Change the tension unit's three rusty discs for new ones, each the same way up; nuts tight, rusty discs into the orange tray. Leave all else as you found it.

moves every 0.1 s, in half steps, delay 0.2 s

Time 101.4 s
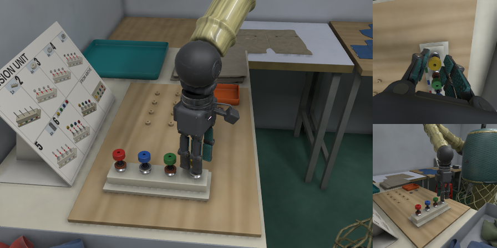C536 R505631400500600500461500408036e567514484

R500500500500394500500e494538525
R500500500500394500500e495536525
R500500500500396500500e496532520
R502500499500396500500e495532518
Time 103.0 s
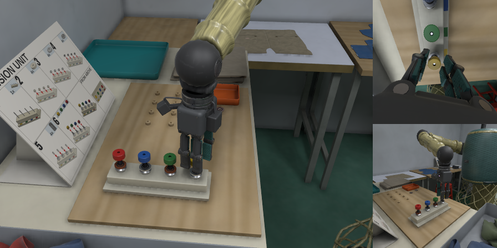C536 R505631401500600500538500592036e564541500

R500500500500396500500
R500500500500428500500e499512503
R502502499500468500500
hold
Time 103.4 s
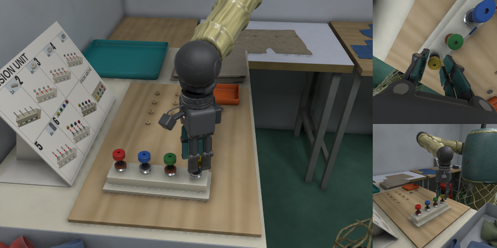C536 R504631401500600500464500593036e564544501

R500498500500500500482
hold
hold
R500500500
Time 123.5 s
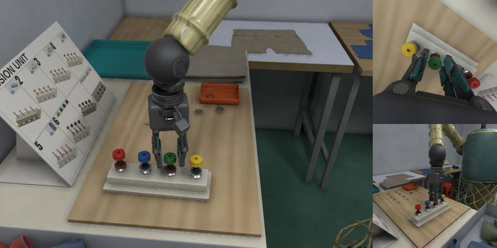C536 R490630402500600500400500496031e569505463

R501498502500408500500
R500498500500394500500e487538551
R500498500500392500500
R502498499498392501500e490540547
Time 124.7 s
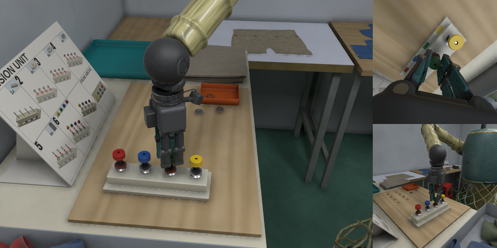C536 R490630402500600500541500409024e564524484

R500500500498394501500
R500500500497392499500e498530520
R500500500500392500500e496530514
R500500500500394500500
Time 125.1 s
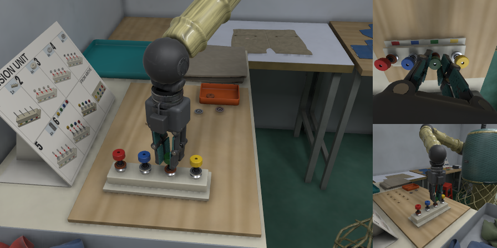C536 R490630402500600500594500466024e563532488

R500500500500394500500e498528513
R500500500500394500500
R500500500500394500500e497528511
R500500500500396500500
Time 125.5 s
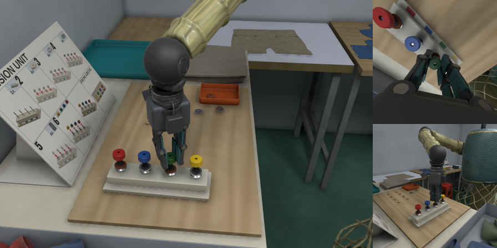C536 R490630402500600500590500544023e562537491

R500500500500396500500e499522509
R500500500500396500500
R500500500500402500500e497522505
R500500500500432500500
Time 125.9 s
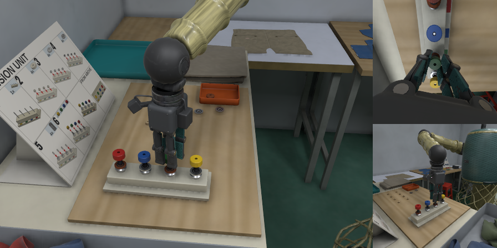C536 R490630402500600500532500595023e562542494

R500500500500472500500
hold
hold
R500500500500514500515
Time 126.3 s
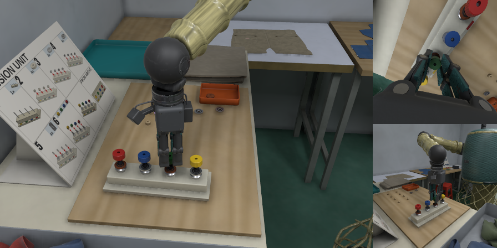C536 R490630402500600500484500599023e562545495

R500500500500534500512
R500500500500562500500e501490497
R502500499500588500500e501488496
R502500499499600498500
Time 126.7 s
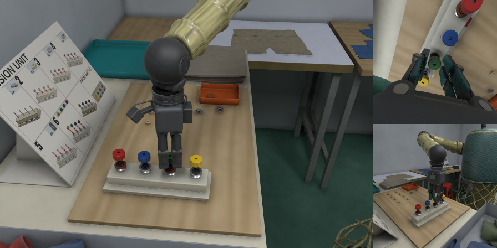C536 R490630402500600500495500600038e562544494

R500500500500602500500e501478491
R500498500500602500500e500486494
R502500499500600500500
R500500500500602500500e503474491
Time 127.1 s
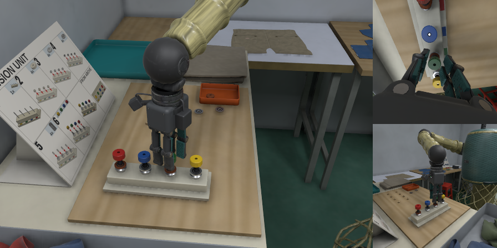C536 R490630402500600500561500579036e562540493

R501498497500606500500e503476489
R500498500500606500500
R500498500500606500500e502474487
R501500502500608500500
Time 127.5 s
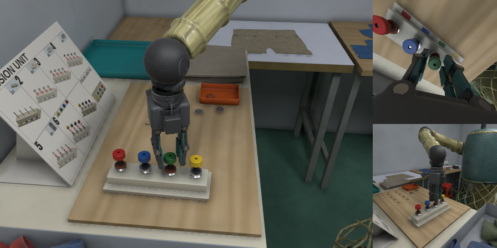C536 R490630402500600500599500514036e563536491

R500500500500608500500e503472484
R499498498500606500500
R501498497500606500500e504470480
R500496500500606500500
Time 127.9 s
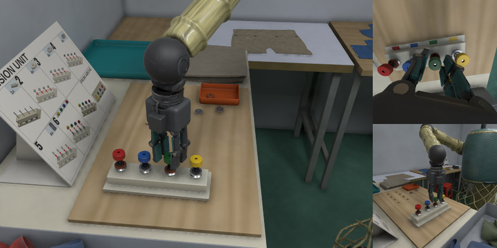C536 R490630402500600500579500438036e563529487

R501500502500606500500e505468477
R500498500500608500500
R500500500500606500500e507464470
R500498500500606500500
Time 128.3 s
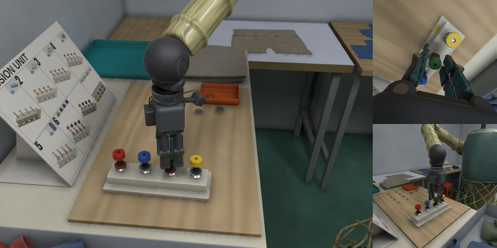C536 R490630402500600500511500401036e564522482

R502500499500606500500e508466466
R500498500500608500500
R500500500500606500500e510464461
R500498500500606500500
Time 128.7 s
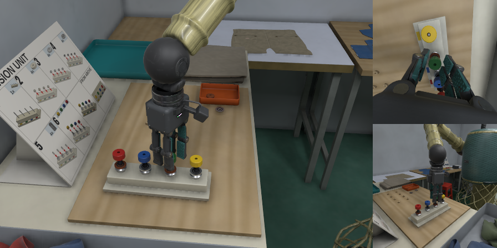C536 R490630402500600500436500423036e566514475

R502500499500604500482e512466454
R500498500500564500500
R500498500500508500500
R500498500500452500500
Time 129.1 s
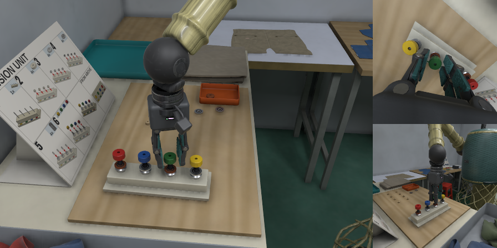C536 R490630402500600500400500492033e568506465

R500498500500414500500e489530544
R500498500500394500500
R500498500500390500504e489540550
R500498500500390500500
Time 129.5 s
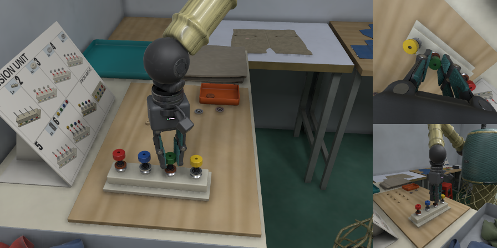C536 R490630402500600500405500468025e567509468

R500498500499390498500e491542543
R500500500499390498500
R500500500499392498500e493542536
R500500500500392500500
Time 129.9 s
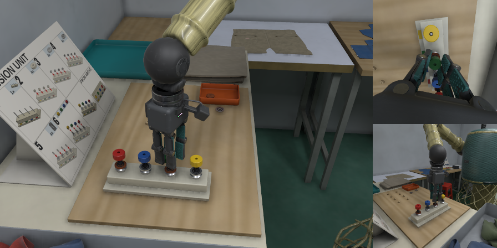C536 R490630402500600500460500408025e565517478

R500500500500390500500e495538529
R500500500500392500500
R500500500499394498500e495538525
R500500500499396498500
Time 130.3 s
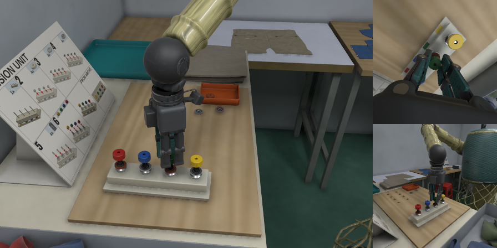C536 R490630402500600500539500408025e564525484

R500500500500396500500e495534518
R500500500500396500500
R500500500499398498500e496532514
R500500500500398500500
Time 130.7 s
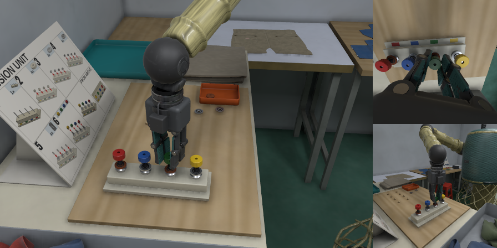C536 R490630402500600500593500463025e563532489

R500500500500394500500e498526513
R500500500500394500500
R500500500500396500500e497528509
R500500500500398500500
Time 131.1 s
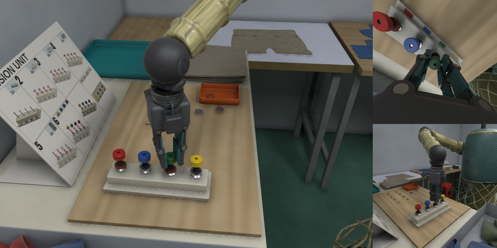C536 R490630402500600500592500538025e562538491

R498500501500396500500e499522509
R500500500500396500500
R500500500500396500500e498524507
R500502500500402500500
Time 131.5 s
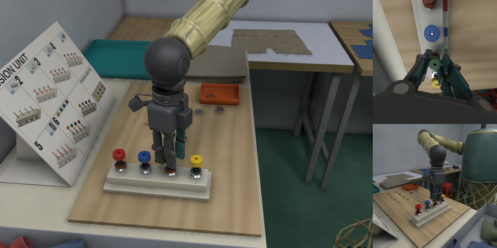C536 R490630402500600500539500592025e562542494

R500502500500440500500
R500502500500478500500
hold
hold
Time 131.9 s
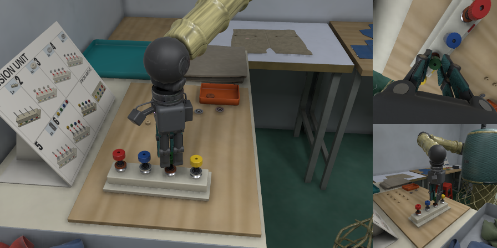C536 R490630402500600500475500597025e562545495

hold
R500498500
R499496498
R499492498
R500492500
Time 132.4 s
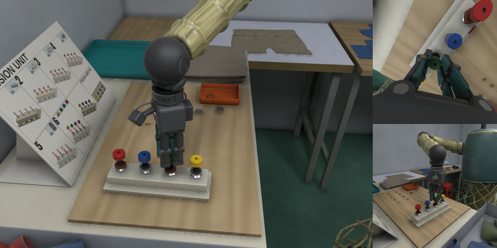C536 R490630402500600500473500596025e562545495

hold
hold
hold
R502490499
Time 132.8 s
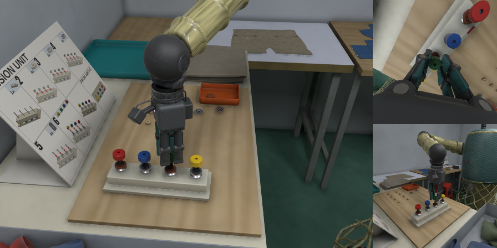C536 R490629402500600500474500596025e562545495

R503480501e501496504
R511468513e509488520
R522466529e516480537
R538482551e526480561
R550512570e531494576
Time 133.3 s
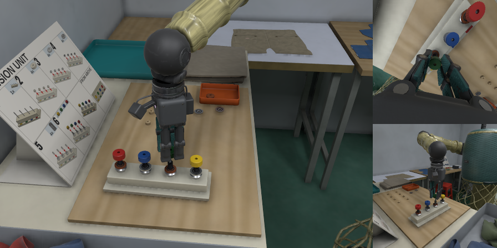C536 R491625403500600500474500597025e563543497

R550550570e528516571
R542574558e521534556
R533582544e513540540
R526576534
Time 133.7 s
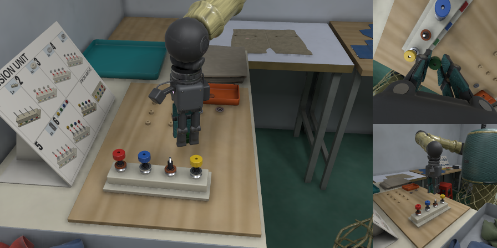C536 R500627416499600500474500597025e569542511

R518564522
R509550510
R503536501e498522501
R501524497e497520499
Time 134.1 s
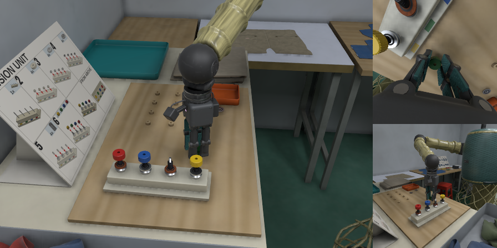C536 R506643424500600500474500596025e571549518

R501512497
R502502499500500500514
R500500500500500500512
R500500500
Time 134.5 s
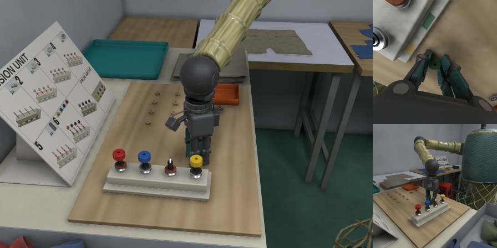C536 R506649424500600500474500597025e571552518

hold
hold
hold
R500492500
R500482500
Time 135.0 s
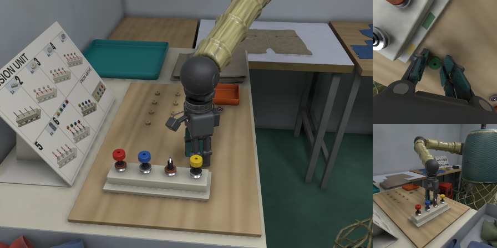C536 R506649424500600500474500597037e571552518

R500472500
R499466498500500500493
R496456493e502482499
R491444484500502500500e497480491
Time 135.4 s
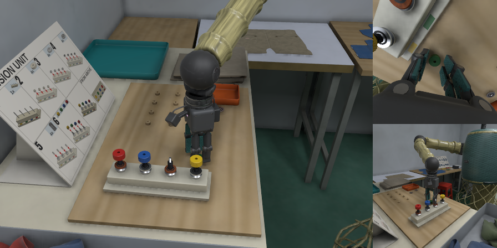C536 R506645424500600500474500596036e571550518

R482428470500504500500e493468477
R472418454500504500500e484462457
R463428438500504500500e476470440
R457446432500504500500e474480433
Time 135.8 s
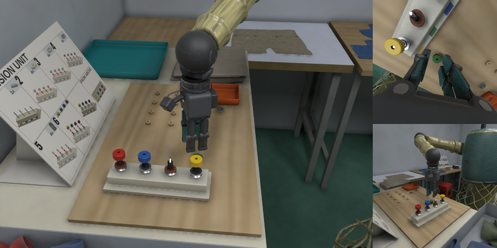C536 R503632419499600500476500597030e571544516

R460480437e472500433
R467504450500502500500e475512443
R479518469
R492520488
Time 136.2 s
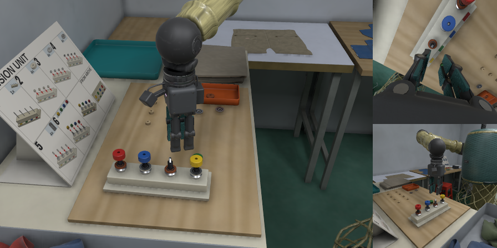C536 R495623406500600500478500597030e565540502

R499514498
hold
hold
hold
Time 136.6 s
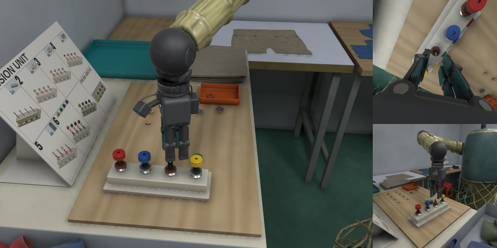C536 R493626403500600500478500598030e563543497

R499512498
R501526496
R501536496e494524494
R501534496e494526496
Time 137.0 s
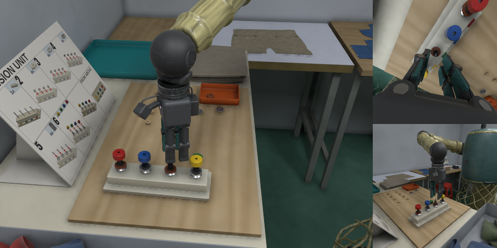C536 R493628403500600500478500598030e563543497

R501526497
R500516500
R500508500
hold
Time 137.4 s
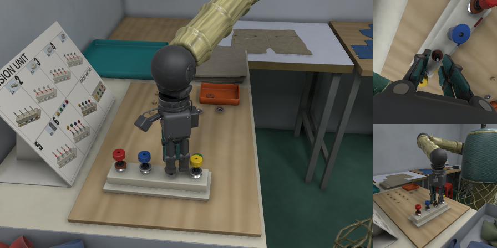C536 R493634402500600500478500598030e562547496

R500500500500500500478
hold
hold
hold
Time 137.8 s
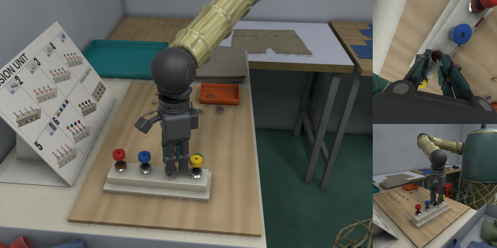C536 R493635402500600500478500598018e562548496

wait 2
R502478499
R502454499
R501438497e505470503
R505438496e505472503
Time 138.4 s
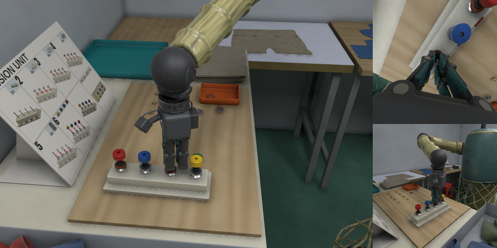C536 R493634403500600500478500598011e562547497

R518448496e509468510
R535460499e512470517
R566480497e516476530
R591498495e518480536
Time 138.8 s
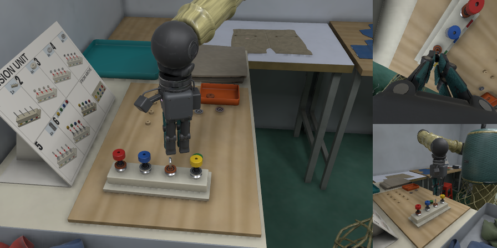C536 R494621402500600500478500598011e564540498

R603516493e515490533
R599534493e511500528
R578560495e504516518
R559580500e497534509
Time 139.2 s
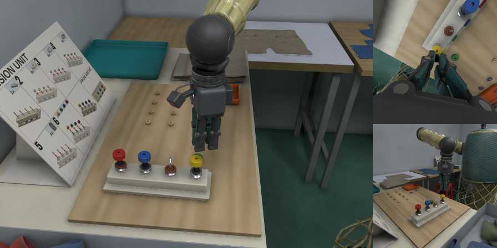C536 R512620401499600500478500598011e567535505

R544586498e493544504
R533578498e494538500
R519564500e493536498
R506550500
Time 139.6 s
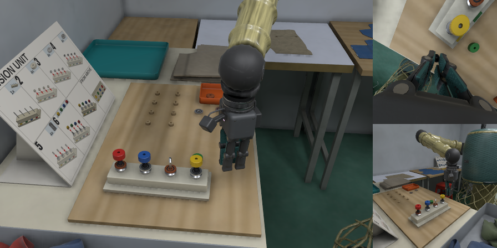C536 R526635400499600500478500598011e567541507

R501538502
R500526500
R499510498
R502502499500500500513
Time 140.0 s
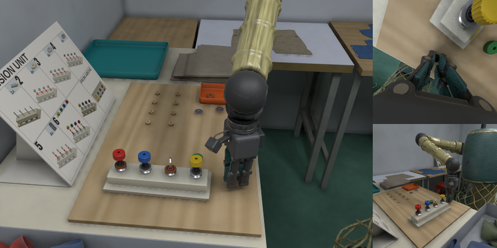C536 R528647401500600500478500598011e566547507

R500500500
hold
hold
hold
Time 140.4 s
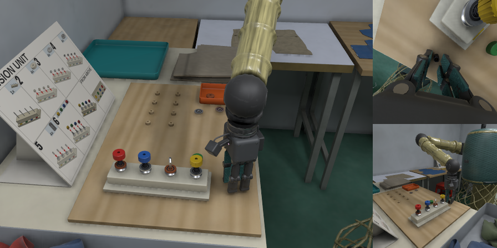C536 R528648400500600500478500598024e566548506

hold
R500482500e503492503
R498464501500500500516e506480506
R496452501e506476506
R490446501e506474504
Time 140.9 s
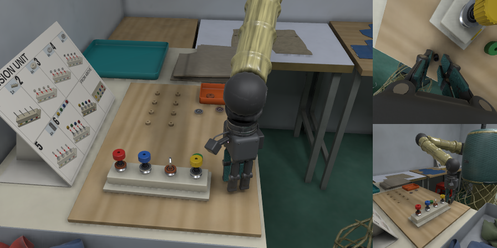C536 R528646400500600500478500598024e566547507

R477436501e504472501
R462426500e505466496
R448426500e503466491
R437438500e496482482
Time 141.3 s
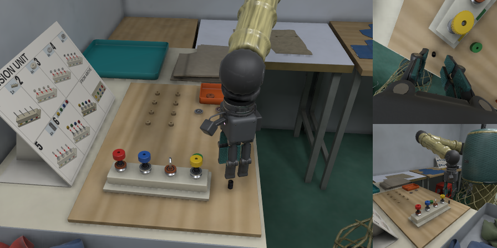C536 R524633401500600500478500598040e567541508

R420462501e490498476
R408486503e486510469
R409500505e482518464
R417506504e482522466
